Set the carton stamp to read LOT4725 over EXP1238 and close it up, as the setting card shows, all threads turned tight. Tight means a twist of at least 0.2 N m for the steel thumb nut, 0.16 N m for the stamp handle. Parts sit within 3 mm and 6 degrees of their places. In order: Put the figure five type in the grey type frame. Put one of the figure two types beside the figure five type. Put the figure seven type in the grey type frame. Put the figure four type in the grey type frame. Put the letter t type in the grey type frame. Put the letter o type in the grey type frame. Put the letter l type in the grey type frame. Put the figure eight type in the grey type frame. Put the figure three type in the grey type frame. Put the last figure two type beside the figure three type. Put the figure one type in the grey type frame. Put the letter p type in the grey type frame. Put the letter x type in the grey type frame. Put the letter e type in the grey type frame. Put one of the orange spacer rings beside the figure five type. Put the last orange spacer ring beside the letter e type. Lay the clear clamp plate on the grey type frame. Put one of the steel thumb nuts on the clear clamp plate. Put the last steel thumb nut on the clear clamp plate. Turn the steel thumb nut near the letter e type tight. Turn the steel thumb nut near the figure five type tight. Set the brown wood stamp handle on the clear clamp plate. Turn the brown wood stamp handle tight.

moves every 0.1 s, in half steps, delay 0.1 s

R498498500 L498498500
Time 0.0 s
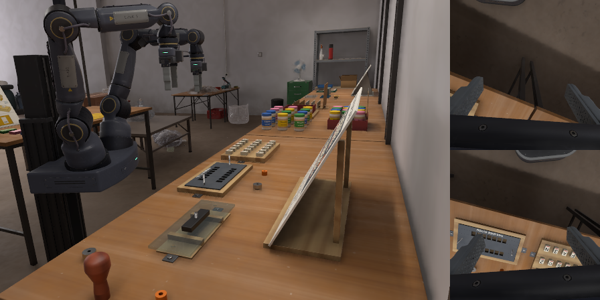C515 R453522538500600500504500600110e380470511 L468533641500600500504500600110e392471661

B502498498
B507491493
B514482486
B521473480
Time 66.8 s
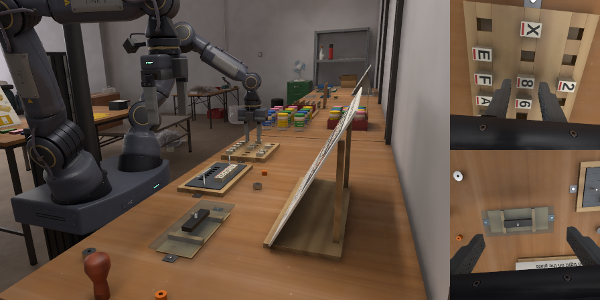C515 R468530427500600500537500593110e390470434 L524579572500600500592500461036e460478585

L498524498
L498524500
L498518502
L498510500
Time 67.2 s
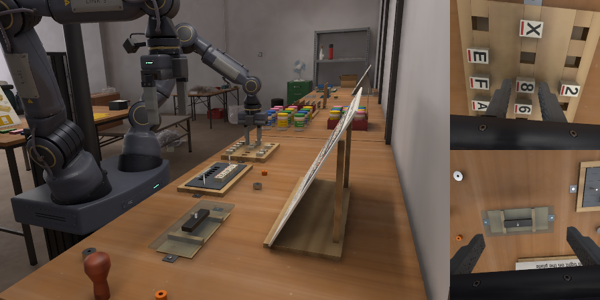C515 R468530427500600500537500593110e390470434 L524584572500600500592500461036e462479585

hold
hold
L498498500500500500477
hold
hold
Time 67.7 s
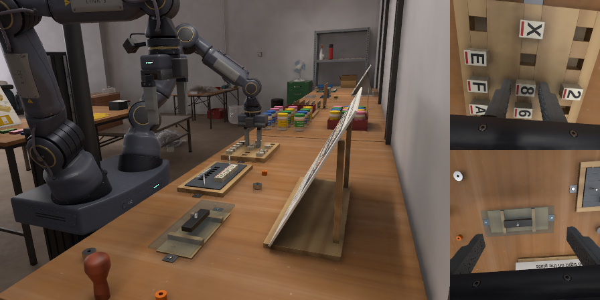C515 R468530427500600500537500593110e390470434 L524585572500600500592500461036e463479585

hold
hold
hold
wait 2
L500472500
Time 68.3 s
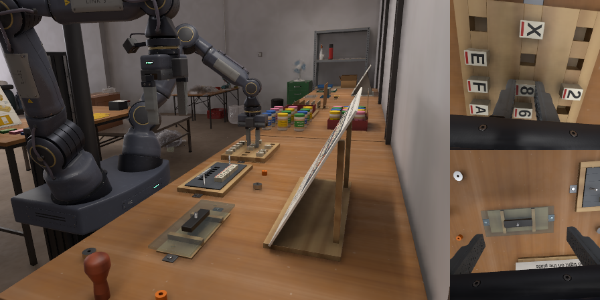C515 R468530427500600500537500593110e390470434 L524585572500600500592500461024e463479585

L498444498
L489432483
L479436464
L465460437
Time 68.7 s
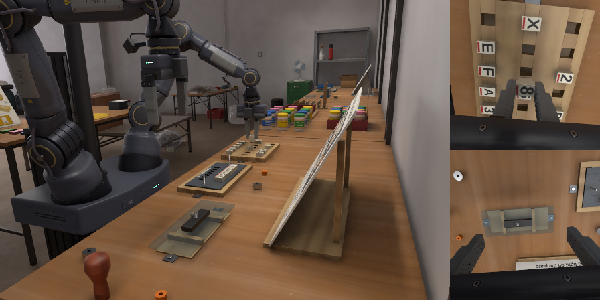C515 R468530427500600500537500593110e390470434 L523574570500600500592500462024e458477584

L455486418
L448496408
L448498408
L448500408
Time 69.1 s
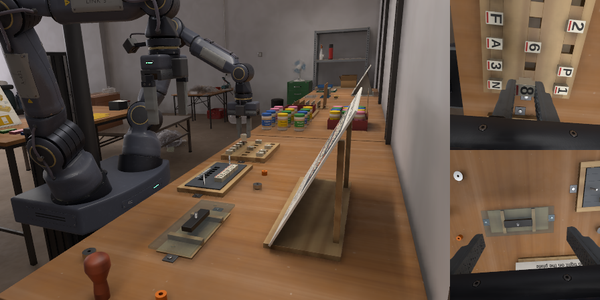C515 R468530427500600500537500593110e390470434 L513570552500600501592500461024e452473582

L450500408
L448498406
L448498408
L448500408
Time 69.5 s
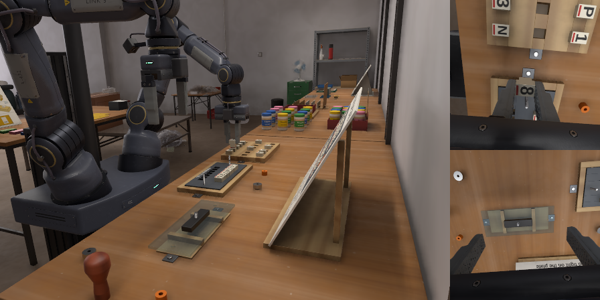C515 R468530427500600500537500593110e390470434 L502570531500600501592500462024e453472578

L448500408
L448500406
L450498408
L448498406
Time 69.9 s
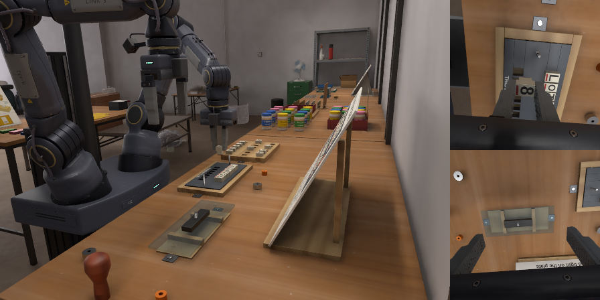C515 R468530427500600500537500593110e390470434 L491571511500600501592500462024e457473571

L450500410
L453506416
L458514427
L472526452
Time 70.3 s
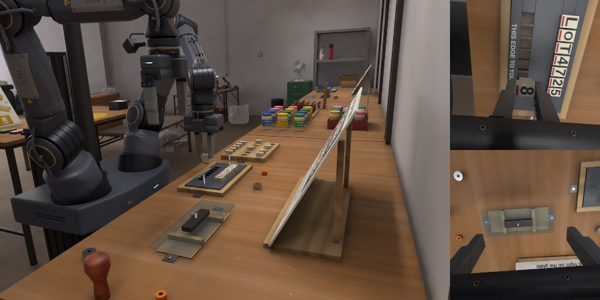C515 R468530427500600500537500593110e390470434 L480572492500600501592501462024e462474559

L486534477
L496524494
hold
hold
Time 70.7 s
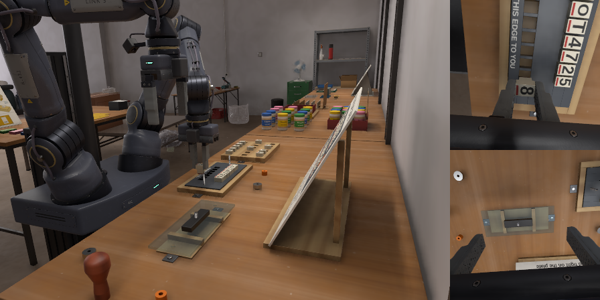C515 R468530427500600500537500593110e390470434 L478577486500600500592500461024e466476551

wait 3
L500498504
hold
hold
L498500502
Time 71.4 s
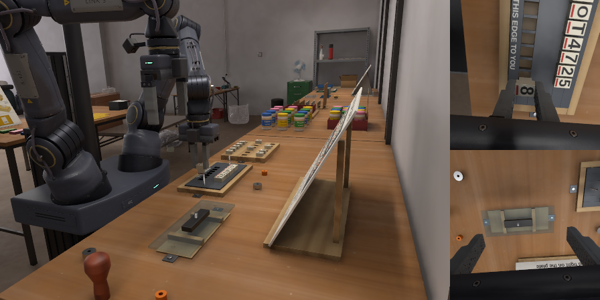C515 R468530427500600500537500593110e390470434 L478577487500600500592500462024e465476552

hold
L498502502
L498510500
L498520502
L498526502
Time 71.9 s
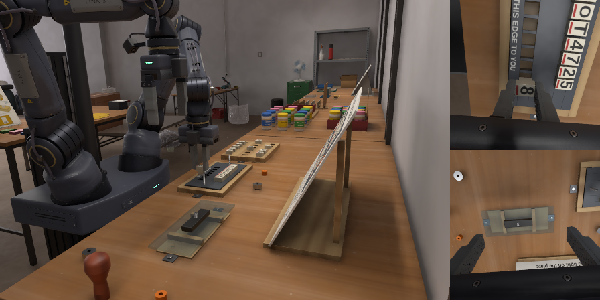C515 R468530427500600500537500593110e390470434 L478579487499600500592501461024e466476551

L498528502
L498526500e515510491
L498518502500500500512e514510495
L498508500
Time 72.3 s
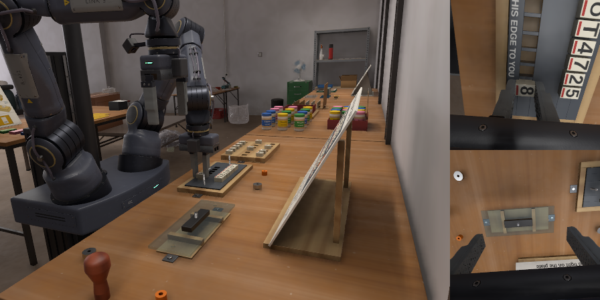C515 R468530427500600500537500593110e390470434 L478585487500600500592501461024e468478549

hold
hold
L500500502
hold
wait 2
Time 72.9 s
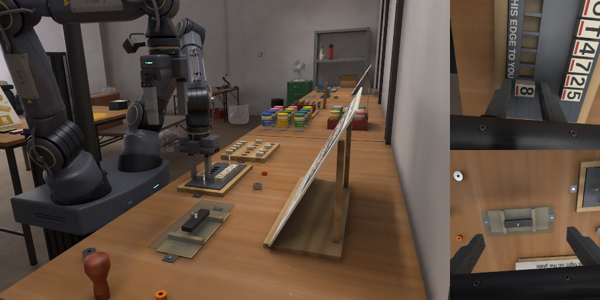C515 R468530427500600500537500593110e390470434 L478586487500600500592501462036e469479548

L498470502
L501446508
L509444531
L519456559
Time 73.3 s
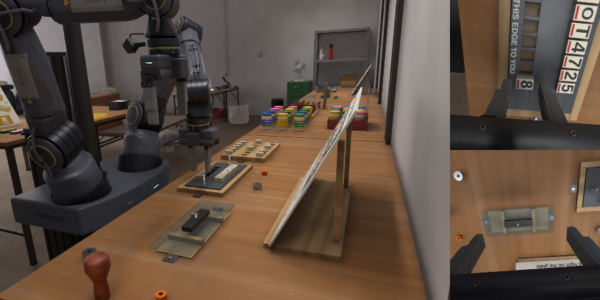C515 R468530427500600500537500593110e390470434 L478579488500600500592500461036e467477551

L527474584
L530492596
L533498602
L535500603
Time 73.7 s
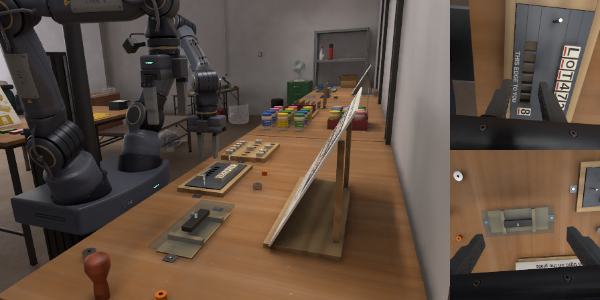C515 R468530427500600500537500593110e390470434 L485574507500600500592500462036e460474566

L533500602
L533498604
L533498602500500498500
L533498604
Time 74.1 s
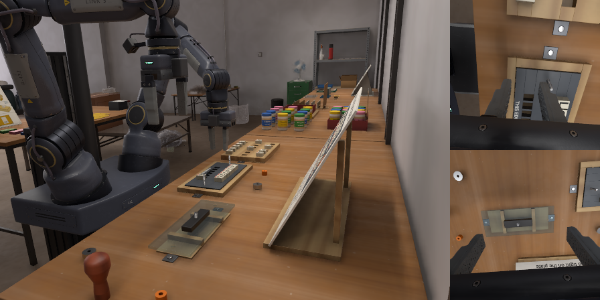C515 R468530427500600500537500593110e390470434 L492574529500600500592500462036e451472578

L533498604
L535500601
L532504594
L527508582
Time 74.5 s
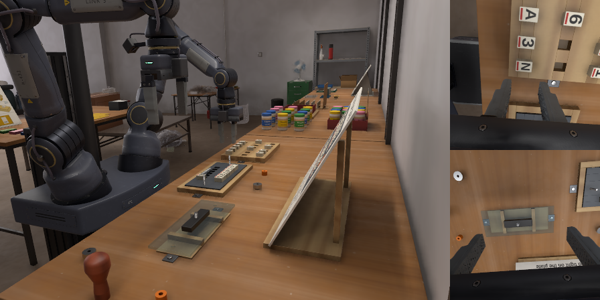C515 R468530427500600500537500593110e390470434 L500574551500600499592500462036e444471583

L517522555
L508532527
L501522510
hold
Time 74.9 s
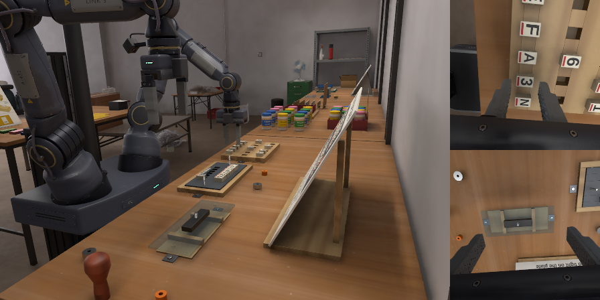C515 R468530427500600500537500593110e390470434 L504579562500600500592500461036e446472584

hold
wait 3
L498500498
hold
L498498498
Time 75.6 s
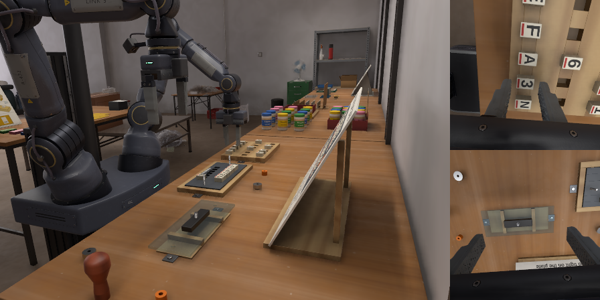C515 R468530427500600500537500593110e390470434 L503580562500600500592500462036e446472584

hold
hold
hold
L500512500
L500524500
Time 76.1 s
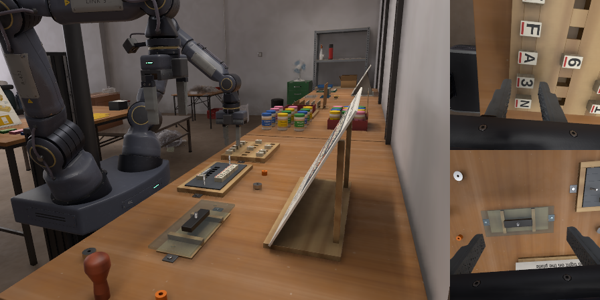C515 R468530427500600500537500593110e390470434 L503580561500600500592500462036e446472584

L498524502
L496518500
L496508500
L498502500
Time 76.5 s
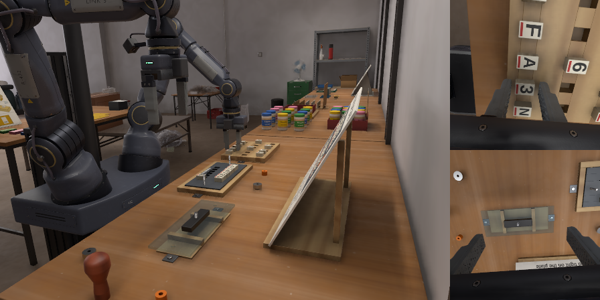C515 R468530427500600500537500593110e390470434 L503584561500600500592500461036e450473584

hold
L498498500500500500477
hold
hold
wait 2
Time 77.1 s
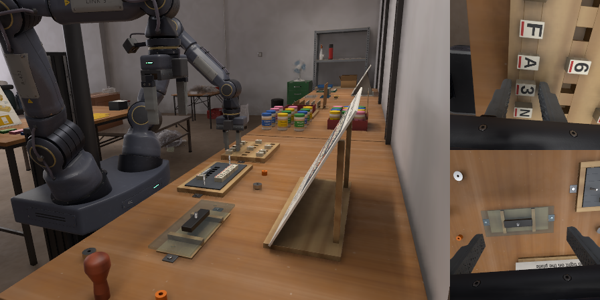C515 R468530427500600500537500593110e390470434 L503585561500600500592500461032e450473584

hold
hold
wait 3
L500474500
L498446498
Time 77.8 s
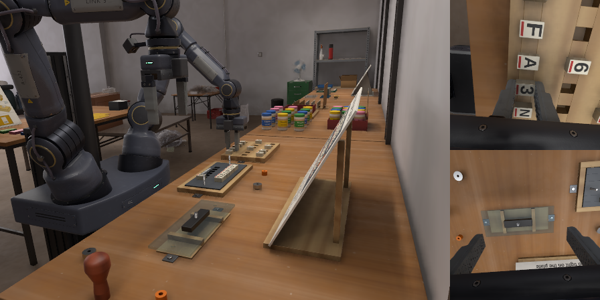C515 R468530427500600500537500593110e390470434 L503584561500600500592500462024e450473584

L491432483
L485438461
L476460432
L468486410
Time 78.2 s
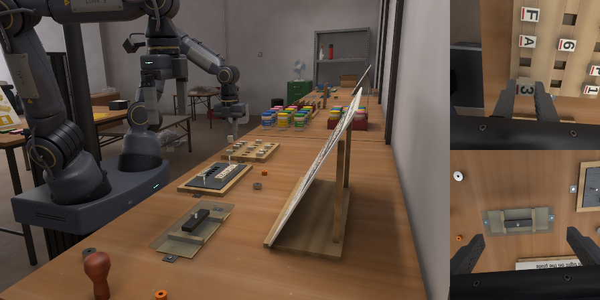C515 R468530427500600500537500593110e390470434 L501571555501600500592499462024e442471584

L466498403
L465500399
L463500401
L463500399
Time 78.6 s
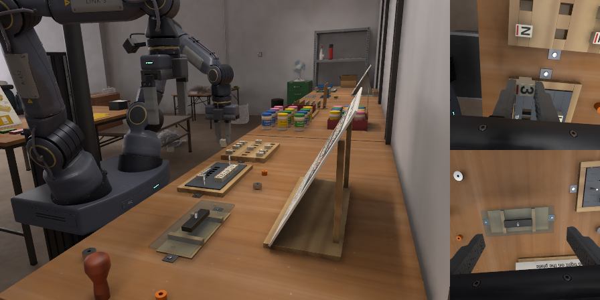C515 R468530427500600500537500593110e390470434 L494571534500600500592500462024e445471581

L465500401
L465498399
L463498401
L466500403
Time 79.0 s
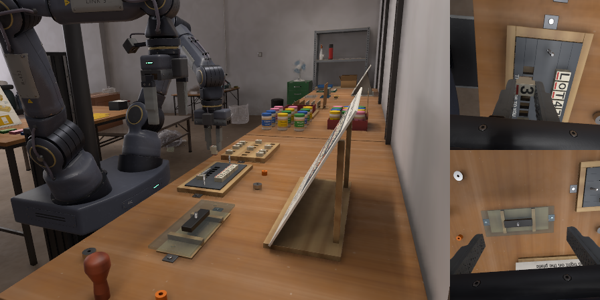C515 R468530427500600500537500593110e390470434 L487571512500600500592500462024e455472573

L468508410
L471516422
L480526450
L490532477
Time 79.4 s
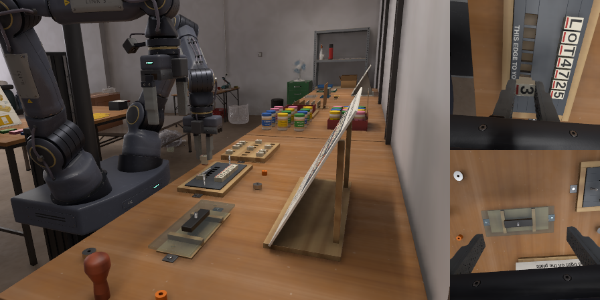C515 R468530427500600500537500593110e390470434 L480573493500600500592500461024e463475560

L496522494
hold
L500500504
hold
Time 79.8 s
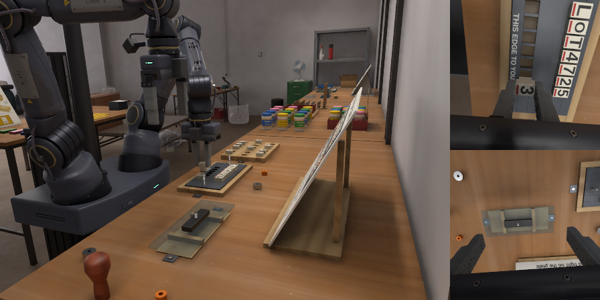C515 R468530427500600500537500593110e390470434 L479577491500600500592500461024e465476556

hold
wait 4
L498510502
L498522502
L498528500
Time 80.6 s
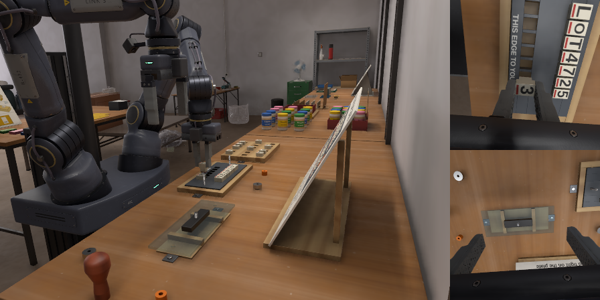C515 R468530427500600500537500593110e390470434 L480578491500600500592500461024e466476555

L498528500
L498524500
L498520502500500500512
L500522502
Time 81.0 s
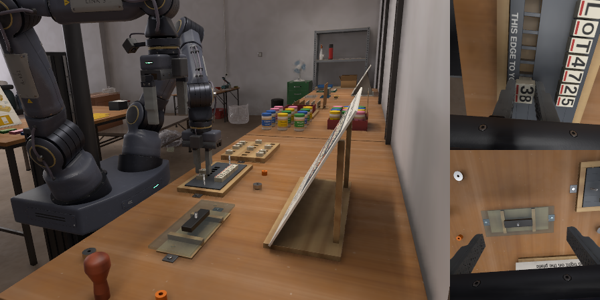C515 R468529427500600500537500593110e390470434 L479583491500600500592500461024e468477553

hold
hold
hold
hold
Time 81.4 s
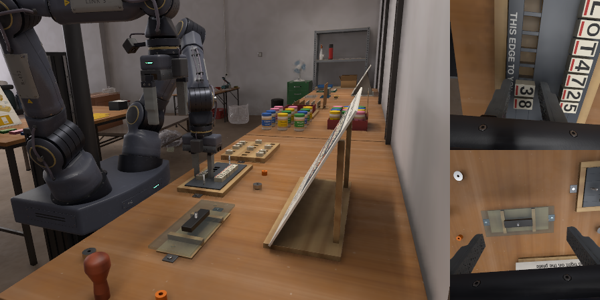C515 R468530427500600500537500593110e390470434 L480586491500600500592500461036e469478552

L500474502
L502450506
L514444521
L527452540
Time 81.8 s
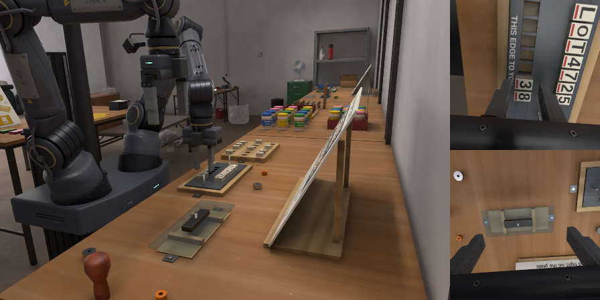C515 R468530427500600500537500593110e390470434 L480579492500600500592500461036e467477555

L545472560
L557490575
L559498581
L561500581
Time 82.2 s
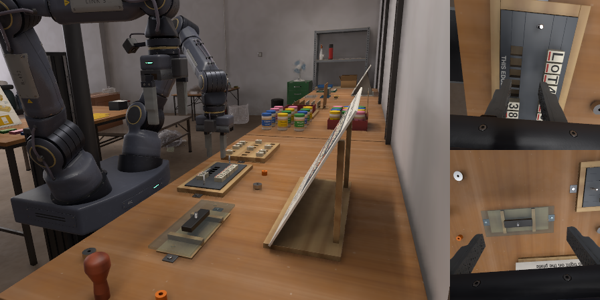C515 R468530427500600500537500593110e390470434 L491574506500600500592500461036e463475565

L561500579
L561498581
L559498581
L561498581
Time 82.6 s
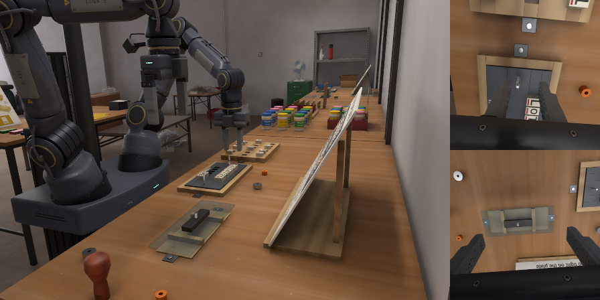C515 R468530427500600500537500593110e390470434 L505574524500600500592500461036e461475574

L559498579
L561498581
L561500579
L559500581
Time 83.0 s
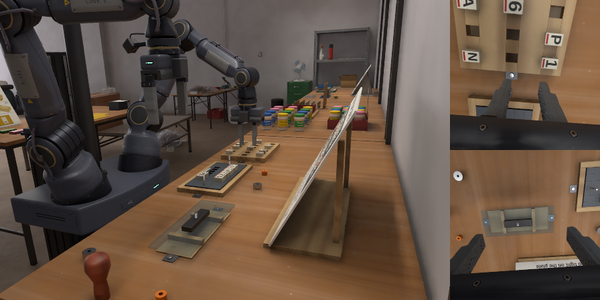C515 R468530427500600500537500593110e390470434 L519574541500600500592500461036e461477578

L559498581
L561498579
L557504575
L548512564
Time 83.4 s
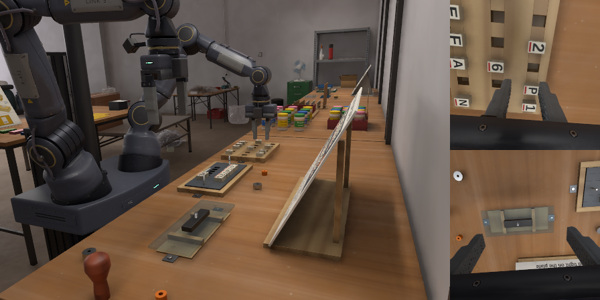C515 R468530427500600500537500593110e390470434 L532574559499600500592500461036e465480582

L532522541
L514530521
L503520508
L498506502
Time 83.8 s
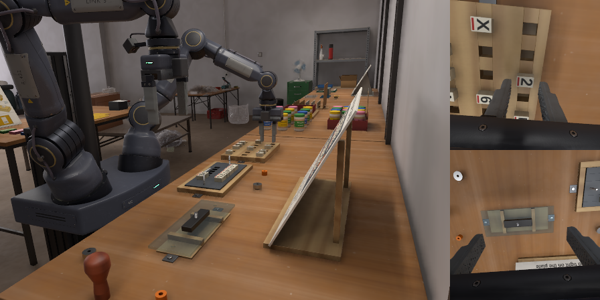C515 R468530427500600500537500593110e390470434 L538579567499600500592500461036e471484584

hold
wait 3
L498498498
L498496496
hold
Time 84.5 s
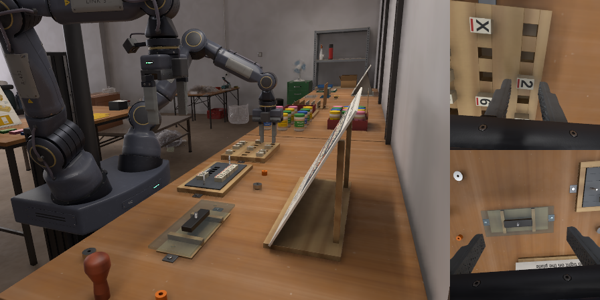C515 R468530427500600500537500593110e390470434 L538580567500600500592500461036e471484584

L498498500
hold
hold
L498512500
L498524500
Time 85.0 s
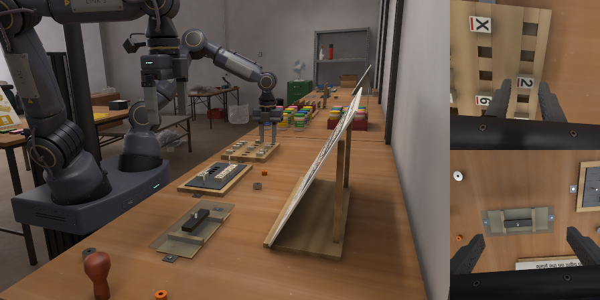C515 R468530427500600500537500593110e390470434 L538580566500600500592500461036e471484584

L498526500
L498520500
hold
hold
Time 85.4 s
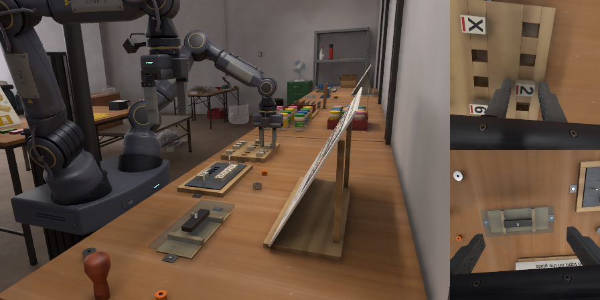C515 R468530427500600500537500593110e390470434 L538585566500600500592500461036e473486584

L498498498500500500477
hold
hold
hold
